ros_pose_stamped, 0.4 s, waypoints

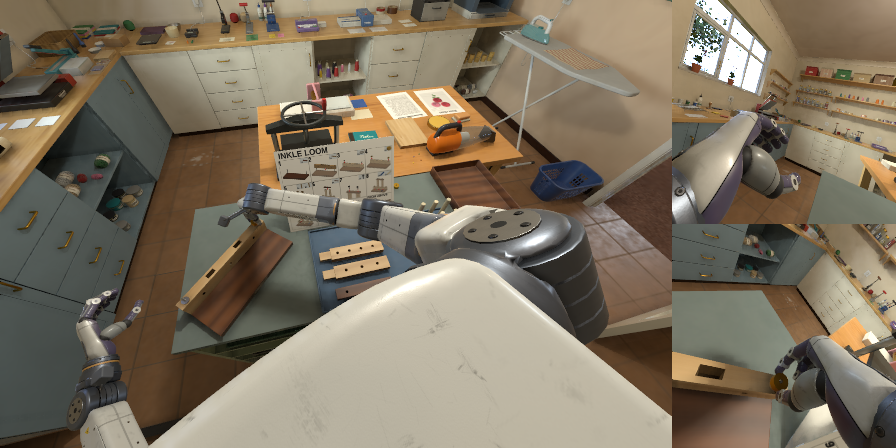R 651 -95 955, 1 1 -100, 100 8 1, 8, tips 6 30 125, 23 62 125, 6 45 74, -10 41 66, -22 40 59. L 581 290 1006, 68 -67 -31, -70 -46 -55, 46, tips 15 -16 124, 20 -77 125, 4 -77 125, -13 -78 121, -28 -80 109. Base. Camera 107 -43 1611, 45 -34 -83, -61 -79 0
right_pose: {position: {x: 0.6510, y: -0.0955, z: 0.9545}, orientation: {x: 0.678, y: 0.735, z: 0.006, w: 0.001}}
right_gripper: {position: 0.0081}
right_thumb: {thumb_x: 0.0064, thumb_y: 0.0302, thumb_z: 0.1251}
right_index: {index_x: 0.0232, index_y: 0.0619, index_z: 0.1255}
right_middle: {middle_x: 0.0064, middle_y: 0.0448, middle_z: 0.0744}
right_ring: {ring_x: -0.0098, ring_y: 0.0413, ring_z: 0.0659}
right_little: {little_x: -0.0216, little_y: 0.0398, little_z: 0.0595}
left_pose: {position: {x: 0.5809, y: 0.2901, z: 1.0064}, orientation: {x: 0.621, y: -0.519, z: 0.585, w: 0.049}}
left_gripper: {position: 0.0461}
left_thumb: {thumb_x: 0.0150, thumb_y: -0.0162, thumb_z: 0.1243}
left_index: {index_x: 0.0205, index_y: -0.0771, index_z: 0.1255}
left_middle: {middle_x: 0.0038, middle_y: -0.0774, middle_z: 0.1250}
left_ring: {ring_x: -0.0127, ring_y: -0.0777, ring_z: 0.1212}
left_little: {little_x: -0.0275, little_y: -0.0802, little_z: 0.1088}
base: {forward: 0.0000, left: 0.0000, turn_left: 0.000}

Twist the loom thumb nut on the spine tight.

right_pose: {position: {x: 0.6508, y: -0.0957, z: 0.9550}, orientation: {x: 0.678, y: 0.735, z: 0.006, w: 0.001}}
right_gripper: {position: 0.0000}
right_thumb: {thumb_x: 0.0169, thumb_y: 0.0283, thumb_z: 0.1251}
right_index: {index_x: 0.0148, index_y: 0.0657, index_z: 0.1253}
right_middle: {middle_x: 0.0063, middle_y: 0.0447, middle_z: 0.0744}
right_ring: {ring_x: -0.0098, ring_y: 0.0413, ring_z: 0.0660}
right_little: {little_x: -0.0215, little_y: 0.0398, little_z: 0.0596}
left_pose: {position: {x: 0.5807, y: 0.2901, z: 1.0065}, orientation: {x: 0.621, y: -0.519, z: 0.585, w: 0.049}}
left_gripper: {position: 0.0463}
left_thumb: {thumb_x: 0.0149, thumb_y: -0.0163, thumb_z: 0.1243}
left_middle: {middle_x: 0.0038, middle_y: -0.0777, middle_z: 0.1252}
left_ring: {ring_x: -0.0128, ring_y: -0.0774, ring_z: 0.1212}
left_little: {little_x: -0.0278, little_y: -0.0799, little_z: 0.1096}
base: {forward: 0.0000, left: 0.0001, turn_left: 0.000}
